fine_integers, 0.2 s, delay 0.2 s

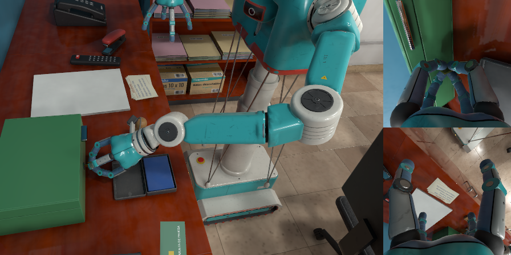R 419 18 180, 0 0 -100, 0 100 0, 126, tips 0 -73 123, 72 0 123, 0 72 123, -72 0 123. L 660 421 36, 81 -11 -57, -50 -65 -57, 5, tips 0 10 121, 9 0 121, 0 -8 120, -7 0 120. Camera 606 876 603, -25 -67 -70, -96 24 12
41886,1814,17958,4,-31396,1,12610,0,-7254,12323,7236,0,12329,0,7235,12329,-7236,0,12329,66043,42146,3624,-22956,11251,-12647,491,0,1021,12112,942,0,12120,0,-809,11999,-705,0,11987

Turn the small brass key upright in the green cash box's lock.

41866,1815,17965,3,-31409,1,12610,0,-7253,12323,7235,0,12329,0,7235,12329,-7235,0,12329,65366,42211,3911,-22986,11281,-12629,976,0,1340,12112,1238,0,12146,0,-1125,12026,-1009,0,12008
